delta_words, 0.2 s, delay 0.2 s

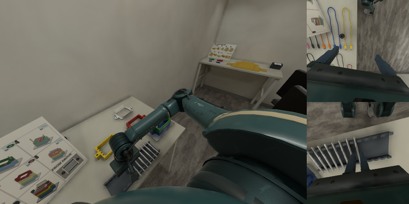R -111 530 188, 0 100 0, -67 0 -74, 14. L -431 354 -274, 0 100 0, 58 0 -81, 110. Base. Head -36 37. Camera 582, 0 61 80, 100 0 0

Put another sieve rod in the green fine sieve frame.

R left 1 down 3 tipaway 0 L right 0 B500500500
